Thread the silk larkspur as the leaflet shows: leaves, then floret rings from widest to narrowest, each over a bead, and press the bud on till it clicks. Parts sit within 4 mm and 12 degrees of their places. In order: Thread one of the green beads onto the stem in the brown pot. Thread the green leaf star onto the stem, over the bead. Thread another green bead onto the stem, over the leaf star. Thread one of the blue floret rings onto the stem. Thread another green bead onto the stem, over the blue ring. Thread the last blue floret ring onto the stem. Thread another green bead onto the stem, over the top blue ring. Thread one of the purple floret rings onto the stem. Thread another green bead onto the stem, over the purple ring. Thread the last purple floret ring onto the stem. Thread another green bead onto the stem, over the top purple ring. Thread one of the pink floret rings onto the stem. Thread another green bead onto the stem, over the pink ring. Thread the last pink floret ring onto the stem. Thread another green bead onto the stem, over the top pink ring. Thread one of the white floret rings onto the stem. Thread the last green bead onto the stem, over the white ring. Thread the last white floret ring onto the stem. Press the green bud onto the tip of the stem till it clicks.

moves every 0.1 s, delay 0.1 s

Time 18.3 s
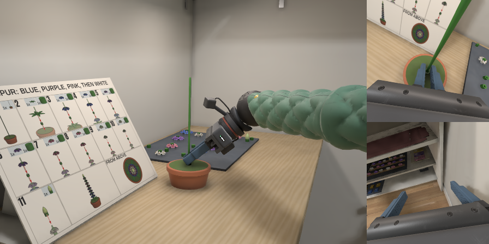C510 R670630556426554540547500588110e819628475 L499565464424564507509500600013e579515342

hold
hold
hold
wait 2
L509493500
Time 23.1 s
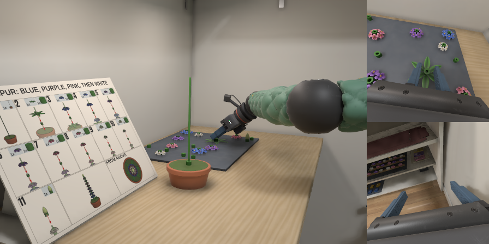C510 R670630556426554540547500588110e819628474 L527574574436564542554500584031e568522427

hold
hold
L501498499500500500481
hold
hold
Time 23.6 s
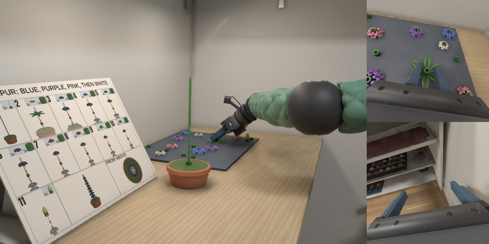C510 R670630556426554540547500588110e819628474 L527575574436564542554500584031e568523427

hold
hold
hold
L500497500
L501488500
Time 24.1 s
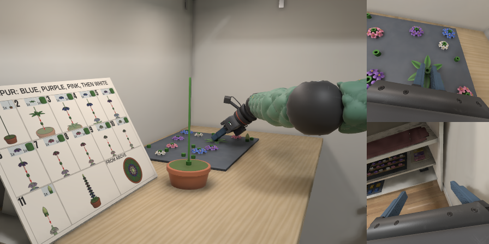C510 R670630556426554540547500588110e819628474 L527575574436564542554500584015e568523427

L501477499
L501464494500498500500
L501456488500497500500
Re496502502 L502457476500496500500e497477484
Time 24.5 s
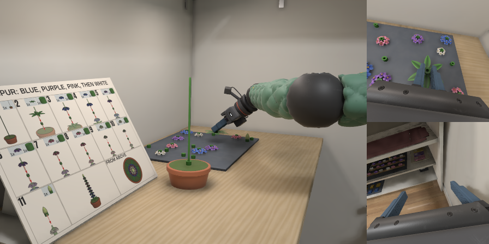C510 R670630556426554540547500588110e819628474 L527564573435564541553500585015e567519426

L501461464500494500500
L501468455500494500500
L501473452499494500500
L501474450499493500500
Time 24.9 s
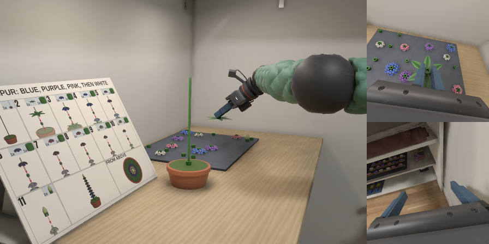C510 R670630556426554540547500588110e819628474 L528550560432564536547500588015e565510414

L502475451500493499500
L502476450500494499500
L502476450500494500500
L501475450499493500500e503489463
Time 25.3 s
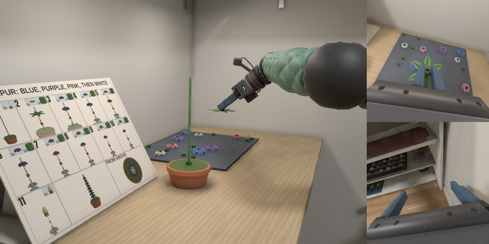C510 R670630556426554540547500588110e819628474 L528539536429564530538500592015e565505397

L502476451499493500500e505487463
Re497504501 L502476452500494500500
L502477452500494500500
L501473450500493500500
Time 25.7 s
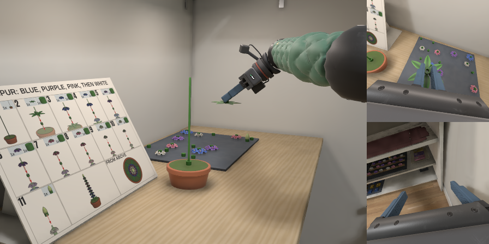C510 R670630556426554540547500588110e818629474 L529529515427564523530500596015e567500380

L503477451499493499500
L502475451499494500500
L502475452499494500500
L502476452500494500500
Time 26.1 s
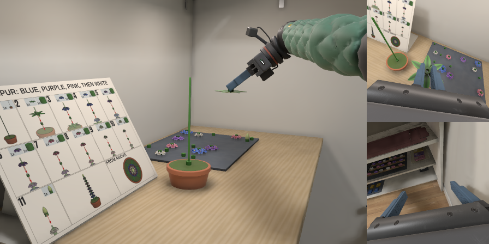C510 R670630556426554540547500588110e818628474 L529519494425564516521500598015e572496363

L501475451500493500500
L498475451500493500500
L494476453500494500500e516495466
L485479460
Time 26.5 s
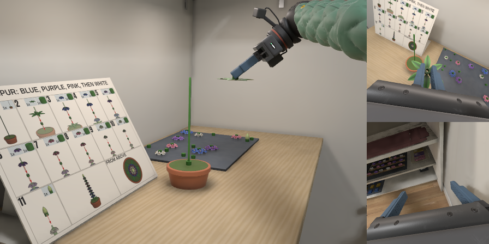C510 R670630556426554540547500588110e818628475 L529509473424564509512499599015e578494347

L478483469499499500500
L476490483
L480495495
L489498501
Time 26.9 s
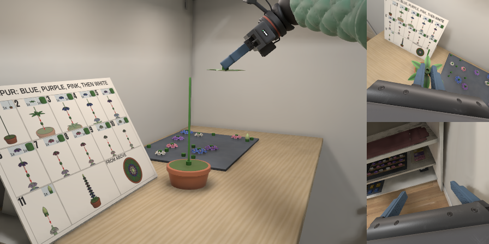C510 R670630556426554540547500588110e818628475 L520504462424565508510500600015e583494338

hold
hold
hold
hold
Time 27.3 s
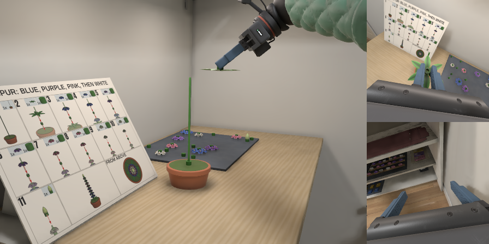C510 R670630556426554540547500588110e818628475 L518504462424564507510500600015e583494338

hold
L502498502
hold
L502498502
hold
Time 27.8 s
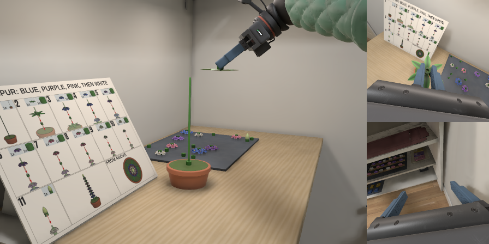C510 R670630556426554540547500588110e818628475 L518504463424564507510500600015e583494338

hold
hold
L495498501
L488498501
L480498502
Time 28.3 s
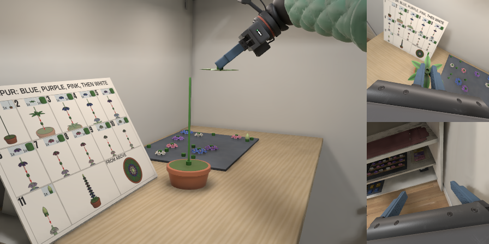C510 R670630556426554540547500588110e818628475 L517504463424564507510500600015e582494339

L475498502
L473499502e496500508
L474499502e496499509
L480500502
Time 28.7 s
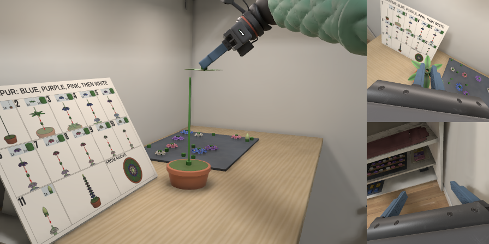C510 R670630556426554540547500588110e818628475 L507504464424565507510500600015e581494341

L487502502
L494505501
L499506500
L501507500
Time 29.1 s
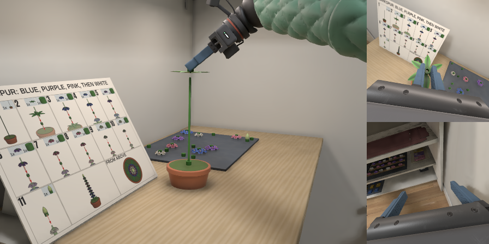C510 R670630556426554540547500588110e818628475 L500506464424564507510500600015e580495343

L502508501
L502513501
L502519501
L501528500
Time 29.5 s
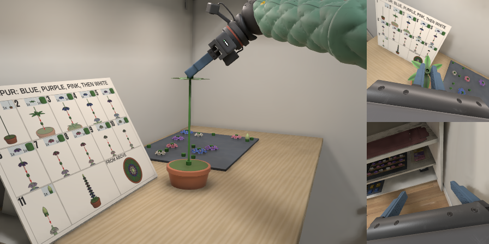C510 R670630556426554540547500588110e818628475 L500511464424564507510500600015e580496343

L501535500
L501539500e500514497
L502540500e500512498
L502538500
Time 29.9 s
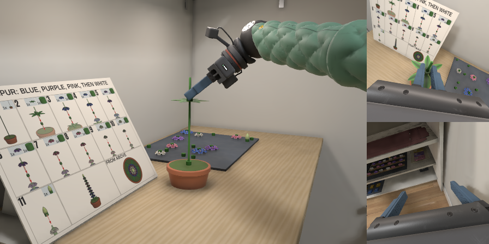C510 R670630556426554540547500588110e818628475 L500526464424564507510500600015e580502341

L501539500
L501540500
L501539501
L502538501
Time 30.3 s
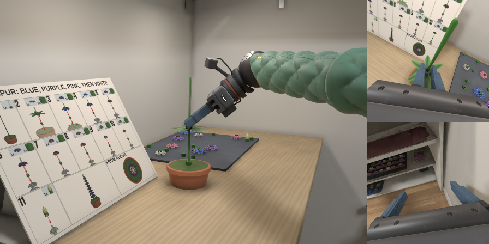C510 R670630556426554540547500588110e818628475 L500541464424564507510500600015e580508341

L502536500
L501528500e499510502
L501518500e499505502
L502509500
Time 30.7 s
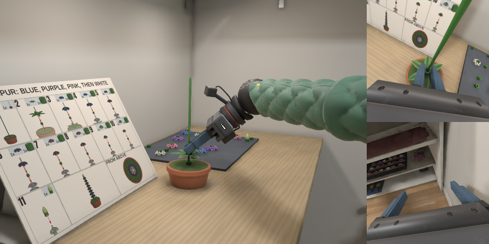C510 R670630556426554540547500588110e818628475 L500559464424564507510500600015e580514341

L502504500500499500516
hold
L501499501500500500500
L501498500
